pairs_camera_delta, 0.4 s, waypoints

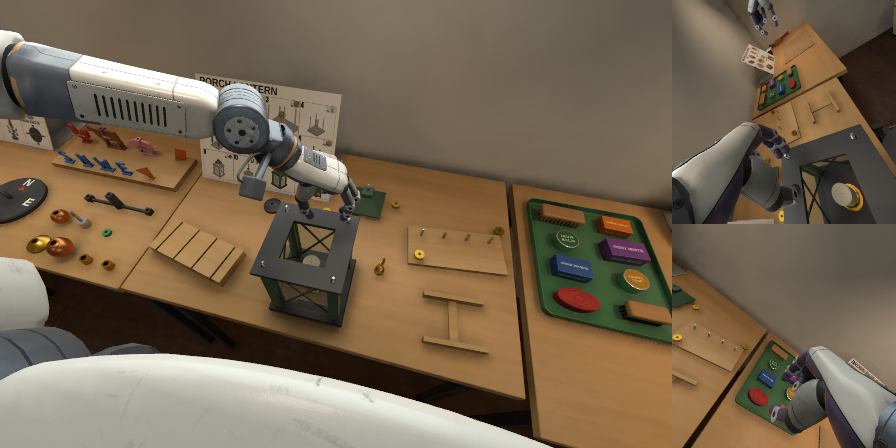R 482 46 392, 0 57 82, 26 -79 55, 22, tips 15 21 124, 15 73 125, 6 43 74, -10 40 66, -21 40 59. L -16 -21 542, 2 57 82, -100 5 -1, 46, tips 16 -15 124, 24 -76 125, 7 -76 125, -10 -40 66, -21 -39 59. Base. Head 14 55. Camera 1454, 0 -57 -82

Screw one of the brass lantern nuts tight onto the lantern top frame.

R: position x=-1 y=+0 z=-1 grip=-1 thumb thumb_x=+0 thumb_y=+0 thumb_z=+0 index index_x=+0 index_y=+0 index_z=+0 middle middle_x=+0 middle_y=+1 middle_z=+0 ring ring_x=+0 ring_y=+0 ring_z=-1 little little_x=+0 little_y=+0 little_z=+0 | L: position x=+93 y=-7 z=+33 rotation rx=+0.1 ry=-9.5 rz=-13.1 grip=-10 thumb thumb_x=+0 thumb_y=-8 thumb_z=+0 index index_x=+0 index_y=+4 index_z=+0 middle middle_x=+0 middle_y=+4 middle_z=+0 ring ring_x=+0 ring_y=+0 ring_z=-1 little little_x=+0 little_y=+0 little_z=-1 | base forward=+0 left=+0 turn_left=+0.0
